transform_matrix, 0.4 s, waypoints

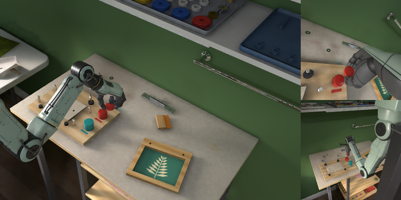R 594 87 94, -6 1 -100, 96 -28 -6, 35, tips 19 27 149, 31 81 150, 8 81 150, -13 52 68. Base. Camera 19 -813 1148, 48 54 -69, 77 -63 5
matrix: 0.276 0.960 -0.056 0.594 0.961 -0.275 0.012 0.087 -0.003 -0.057 -0.998 0.094; gripper: 0.035; thumb: 0.019 0.027 0.149; index: 0.031 0.081 0.150; middle: 0.008 0.081 0.150; ring: -0.013 0.052 0.068
base: 0.000 0.000 0.000

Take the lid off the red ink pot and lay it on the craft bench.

matrix: 0.273 0.962 -0.012 0.655 0.962 -0.273 0.005 0.046 0.001 -0.013 -1.000 0.049; gripper: 0.021; thumb: 0.020 0.035 0.148; index: 0.030 0.075 0.149; middle: 0.008 0.079 0.149
base: 0.000 0.000 -0.001
